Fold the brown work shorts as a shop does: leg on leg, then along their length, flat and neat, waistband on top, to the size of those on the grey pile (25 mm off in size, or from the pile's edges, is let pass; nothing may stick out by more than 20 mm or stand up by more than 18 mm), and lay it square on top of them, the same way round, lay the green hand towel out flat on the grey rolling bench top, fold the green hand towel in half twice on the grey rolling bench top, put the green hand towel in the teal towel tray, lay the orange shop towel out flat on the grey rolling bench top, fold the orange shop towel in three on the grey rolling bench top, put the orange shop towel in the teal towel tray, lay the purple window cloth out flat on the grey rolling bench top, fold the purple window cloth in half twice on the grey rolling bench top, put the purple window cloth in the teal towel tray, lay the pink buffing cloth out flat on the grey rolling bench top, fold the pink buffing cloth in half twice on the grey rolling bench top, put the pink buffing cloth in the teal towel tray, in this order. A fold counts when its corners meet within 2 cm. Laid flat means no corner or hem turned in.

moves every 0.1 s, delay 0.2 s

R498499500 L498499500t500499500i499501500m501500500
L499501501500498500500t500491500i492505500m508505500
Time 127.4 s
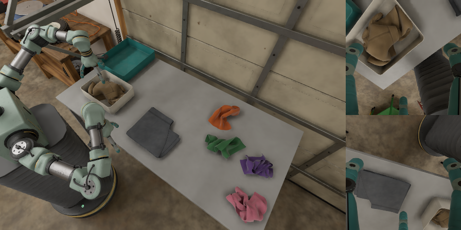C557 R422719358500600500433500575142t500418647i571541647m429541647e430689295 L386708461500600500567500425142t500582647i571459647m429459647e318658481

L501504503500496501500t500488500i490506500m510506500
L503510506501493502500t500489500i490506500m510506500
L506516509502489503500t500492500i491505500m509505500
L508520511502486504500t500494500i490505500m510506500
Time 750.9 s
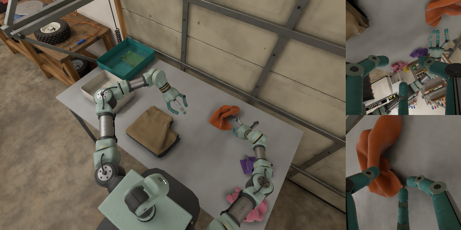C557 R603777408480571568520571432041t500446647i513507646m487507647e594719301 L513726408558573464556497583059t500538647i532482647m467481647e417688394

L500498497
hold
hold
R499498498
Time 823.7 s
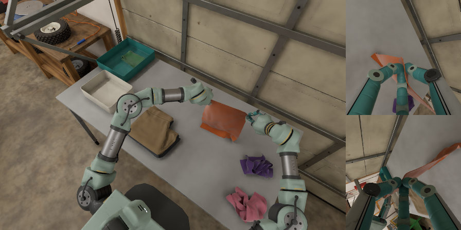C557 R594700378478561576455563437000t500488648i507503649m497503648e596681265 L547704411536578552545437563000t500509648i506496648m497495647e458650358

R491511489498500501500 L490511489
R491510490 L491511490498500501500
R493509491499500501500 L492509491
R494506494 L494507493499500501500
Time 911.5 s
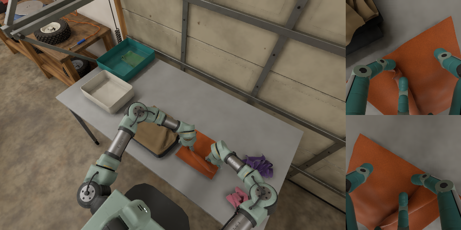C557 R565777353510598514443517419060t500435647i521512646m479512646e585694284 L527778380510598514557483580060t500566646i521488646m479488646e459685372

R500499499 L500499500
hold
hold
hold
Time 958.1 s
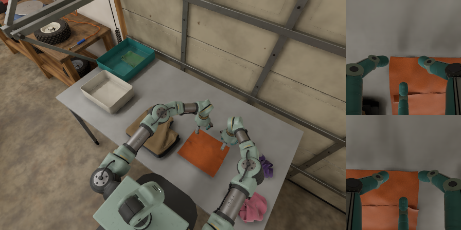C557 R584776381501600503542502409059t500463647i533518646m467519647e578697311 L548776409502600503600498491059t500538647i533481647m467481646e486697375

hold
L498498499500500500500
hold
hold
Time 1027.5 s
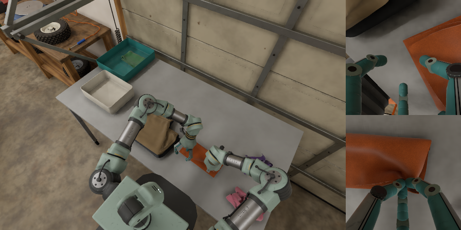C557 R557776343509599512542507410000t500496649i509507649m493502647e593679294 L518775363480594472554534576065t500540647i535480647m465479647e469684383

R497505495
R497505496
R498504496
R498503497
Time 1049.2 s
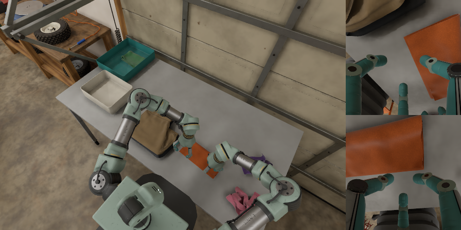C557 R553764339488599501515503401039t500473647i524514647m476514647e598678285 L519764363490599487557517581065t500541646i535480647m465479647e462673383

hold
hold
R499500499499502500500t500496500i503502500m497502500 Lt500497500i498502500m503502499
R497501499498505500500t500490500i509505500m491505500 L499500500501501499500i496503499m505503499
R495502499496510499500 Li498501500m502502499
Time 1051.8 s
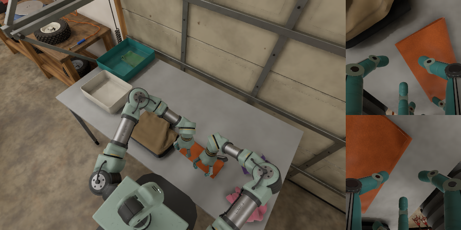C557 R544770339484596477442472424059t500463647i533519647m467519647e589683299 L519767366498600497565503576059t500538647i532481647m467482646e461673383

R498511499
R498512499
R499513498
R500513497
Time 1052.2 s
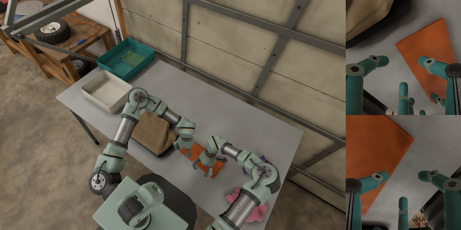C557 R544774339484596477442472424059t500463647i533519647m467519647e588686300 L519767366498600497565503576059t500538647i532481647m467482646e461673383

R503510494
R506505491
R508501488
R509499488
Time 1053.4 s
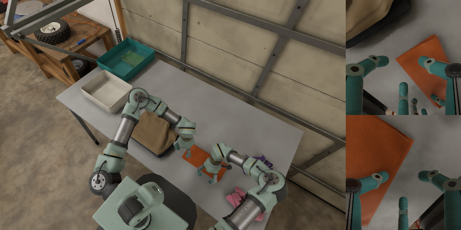C557 R551779331484596478442472424060t500462646i533519647m467519647e595687294 L519767366498600497565503576059t500538647i532481647m467482646e461673383

R509494491
R508490495
R505486497501500499500
R502484499503501497500
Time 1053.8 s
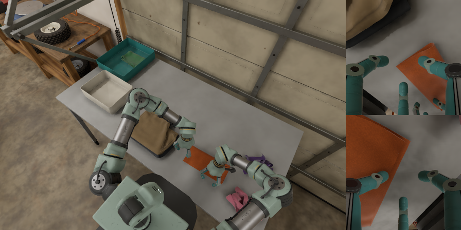C557 R555778327484596478442472424060t500462646i533519647m467519647e598686289 L519767366498600497565503576059t500538647i532481647m467482646e461673383

R499485501505501496500
R498487505507502494500
R497490508508502494500
R496492511507502494500
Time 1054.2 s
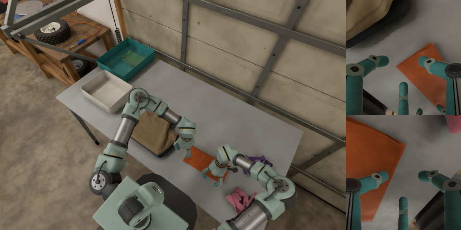C557 R556774327486597481440476423060t500462646i533519647m467519647e598682287 L519767366498600497565503576059t500538647i532481647m467482646e461673383

R495494512506502495500
R494494513506501496500
R494495512505501496500
R495496510505501497500
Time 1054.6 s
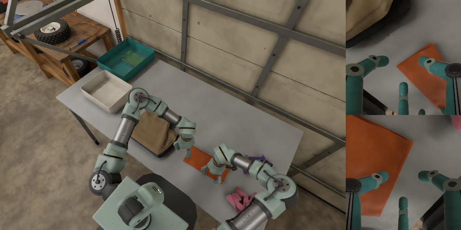C557 R555771332494599491437489423060t500462646i533519647m467519647e596679288 L519767366498600497565503576059t500538647i532481647m467482646e461673383

R496497508503501497500
R498498506503501498500
R499498504
hold
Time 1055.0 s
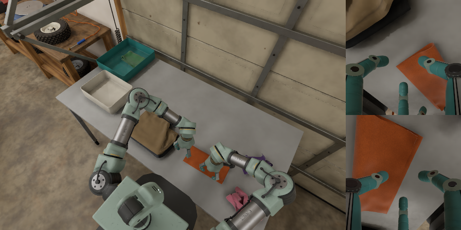C557 R554770336497600496436495424060t500462646i533519647m467519647e595677290 L519767366498600497565503576059t500538647i532481647m467482646e461673383

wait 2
R501499498500499500500 L500499497
R503499496 L502499494501499500500
R505499493500498499500 L504499489501498500500
R507500491501497499500 L506500486501497499500
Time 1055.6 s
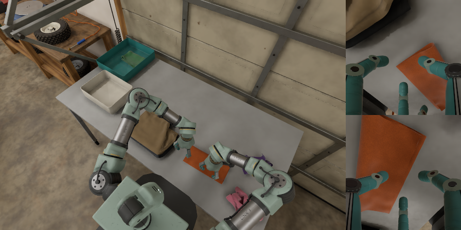C557 R554770337498600497436496423060t500462646i533519647m467519647e595677290 L519767366498600497564503576059t500538647i532481647m467482646e461673383

R509501490501496499500 L507501484501497499500
R510502490501496499500 L508504483501496499500
R510503490501495499500 L509506483501496499500
R510504490501495499500 L509508484501495499500
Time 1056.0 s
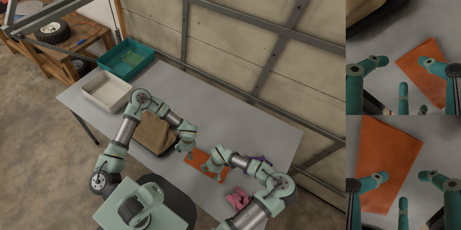C557 R557770334499600498439498421060t500462646i533519647m467519647e597677287 L522768361499600498562502579059t500538647i532481647m467482646e465673382

R510506490501495499500e506502492 L507509484501495499500
R509508491501496499500 L506511484501495499500
R507510493501496500500 L504513487501496499500
R505512495501497500500 L503514490501497499500
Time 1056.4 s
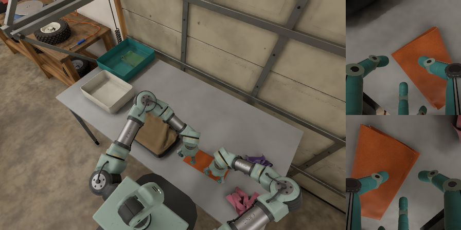C557 R561772331500600499444499417060t500462646i533519647m467519647e599677284 L525771356500600500557500582059t500538647i532481647m467482646e471676380

R504510497501497500500 L502512494501498500500
R503507498 L501509496500498500500
R501504499 L500504498e505502498
hold
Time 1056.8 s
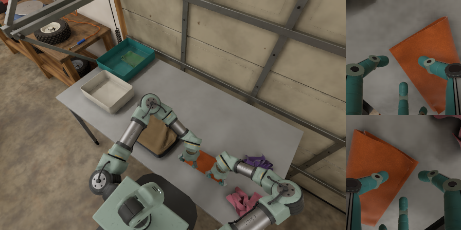C557 R564777329500600500447500415060t500462646i533519647m467519647e601680283 L527776352500600501554499584059t500538647i532481647m467482646e475679379

hold
hold
R499498500
hold
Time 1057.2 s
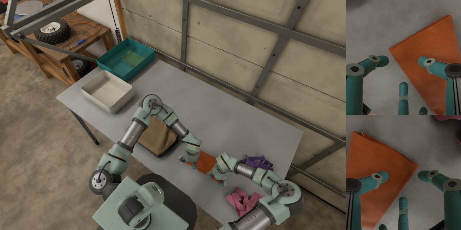C557 R564778329500600500447500415060t500462646i533519647m467519647e601681283 L527777352501600500553499585059t500538647i532481647m467482646e475678379

R499499500 L499500500
L499501499
R499502499 L499503499
R499503499 L498505498
R499505499500500499500 L498506499
R499505500 L498506499
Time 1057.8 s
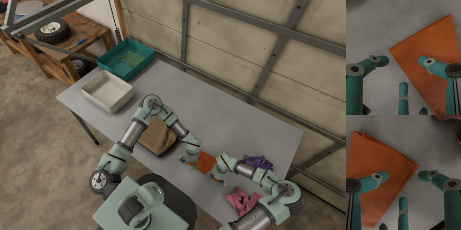C557 R564778329500600500447500415060t500462646i533519647m467519647e601681283 L527778352501600500553499585059t500538647i532481647m467482646e475679379

R499505500 L498505499501500500500
R499504500 L498505499
hold
hold
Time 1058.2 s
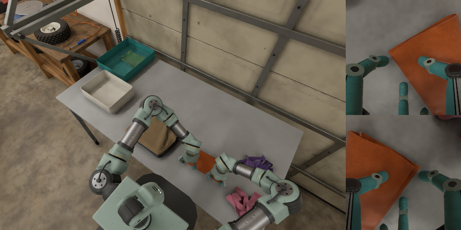C557 R564780329501600500447501415060t500462646i533519647m467519647e601683284 L527781352501600501553499585059t500538647i532481647m467482646e476681379

hold
R499499499 L499499500
R499500499 L499500500
R499501499 L499501500
R499502499 L499502499
R499502500 L499502499
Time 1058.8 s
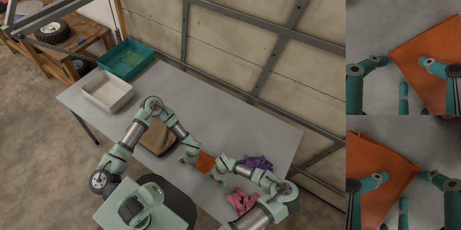C557 R564781329501600500447501415060t500462646i533519647m467519647e601683284 L527781352500600501553499585059t500538647i532481647m467482646e476682379

R499502500 L499502499
R499502500 L499502499
Li500500499
hold
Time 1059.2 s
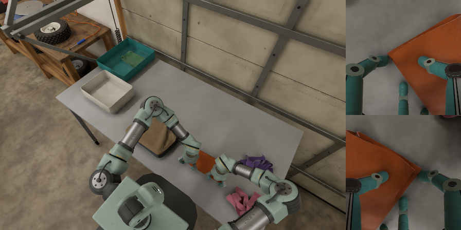C557 R564782329501600501447501415060t500462646i533519647m467519647e601684284 L527782352501600502553498585059t500538647i532481647m467482646e476682379

R499502499500500500500t500500501
hold
Rm499500500
hold
hold
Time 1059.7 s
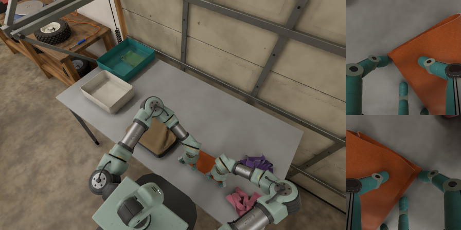C557 R564782329501600501447502415059t500463647i533519647m468519647e601684284 L527782352501600502553498585059t500537646i532482646m467482646e477682379

R499501499t500505500i495497500m504497500 Lt500495500i496502500m504502500
L498501499
Rt500506500m504497500
Rt500505500i495497500m505497500 Lt500496500i497502500m504502500
Rt500505500i495497500 Lt500496500i497502500
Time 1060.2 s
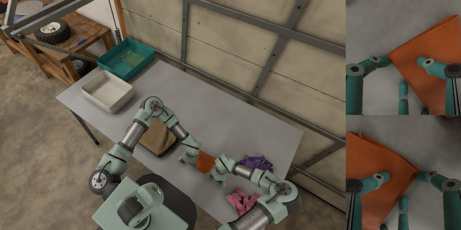C557 R564782330501600502447502415052t500466647i529517647m471517647e601684284 L527782352501600502553498585052t500534646i529483646m470483646e476682379

Rt500505500i495497500m505498500 Lt500496500i497502500m504502500
R499500498t500505500i495497500m505497500 L498500499t500496500i497502500m504502500
Rt500505500i495497500m505497500 Lt500496500i497502500
R499501498t500505500i495497500m505497500 L499501499t500496500i497502500m504502500
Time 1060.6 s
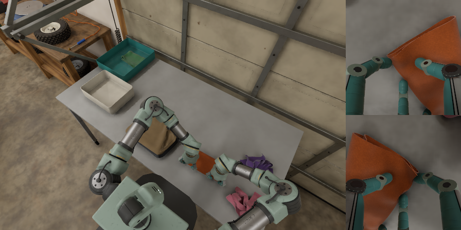C557 R564782330501600502447502415043t500470647i525514647m474515647e601684284 L527782352501600502553498585046t500531646i527485646m473485646e476682379

Rt500505500i495497500m505497500 Lt500496500i497502500
Rt500505500i495496500m505497500 Lt500496500i497502500m504502500
Rt500505500i495496500m505497500 Lt500496500i497502500m504502500
Rt500506499i494496499m505497499 Lt500496500i497502500m504502500
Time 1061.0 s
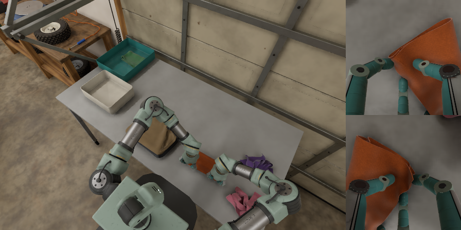C557 R564782330501600501447502415030t500475647i519511647m480511647e601684284 L527782352501600502553498585037t500527646i523487646m478487646e476682379

Ri494496499m506497499 Lt500496500i497502500m504502500
R499501498t500506500i494496499m506497499 Lt500496500i497502500m504503500
Ri494496499 Lt500496500i497502500m504503500
Rt500505500i493496499m506497499 Lt500496500i497502500m504503500
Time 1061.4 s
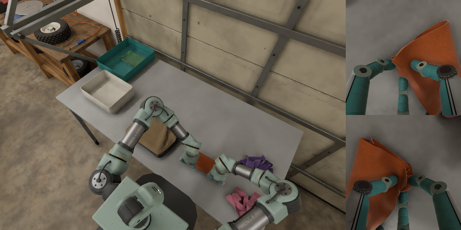C557 R564782330501600501447502415021t500480646i515509648m484509647e601684284 L527782352501600502553498585029t500523646i520489646m482489647e476682379

R499501499t500500499i497498498m506497499 Lt500496501i496502501m504503500
Rm504498499 L497501499t500496501m505503500
Rt500505498i492495496m506497497 Lt500501500i496502500m505503499
Rt500510497i487493494m510496495 Li495503499m506504499
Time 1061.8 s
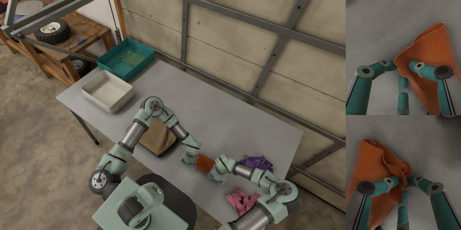C557 R564782329501600501447501415017t500482647i513507648m486507648e601684284 L527782352501600502553498585021t500519647i516490647m485491647e476682379

R500500499t500512496i485491492m513494493 L498501499i494503499m506504499
Ri487492493m511495494 Li495503500
L498501500i495503500m506503499
R499501499 Li495503499m506503499
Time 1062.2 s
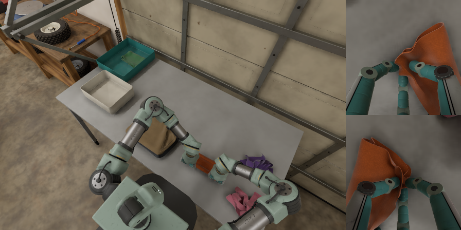C557 R564782329501600501447501415006t500486646i506506645m491506645e601684284 L527782352501600502553498585016t500521646i512492647m489494647e476682379

Li495504499m505503499
L498501499i495503500m505503500
Li496503500m505503500
Li495503499m505503499
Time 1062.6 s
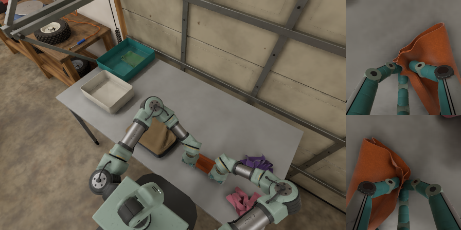C557 R564782329501600501447501415006t500486646i506506645m491506645e601684284 L527782352501600502553498585009t500520646i508495647m494496647e476682379

Li494504499m505503499
Lt500498499i495502497m505503497
Lt500494498i491505494m509505494
Lt500490497i487507491m514507491
Lt500491497i486507492m514507491
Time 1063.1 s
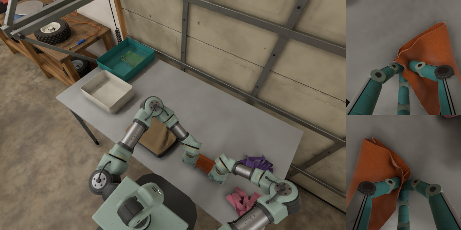C557 R564782329501600501447501415006t500486646i506506645m491506645e601684284 L527782352501600501553499585005t500520646i506498647m496499648e476682379

hold
hold
hold
L498500500
L498499500
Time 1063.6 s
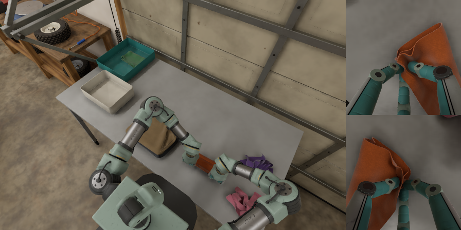C557 R564782329501600501447501415006t500486646i506506645m492506645e601684284 L527782352501600501553499585003t500518646i505499647m496500647e476682379

R499500499
L499499500
L499499500
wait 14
L498500500
hold
hold
R500500499 L499499500
R500497499 L499497500
R500494499 L499495500
R500489499501500500500 L499491500
R500486500502501499500 L500487501501500499500
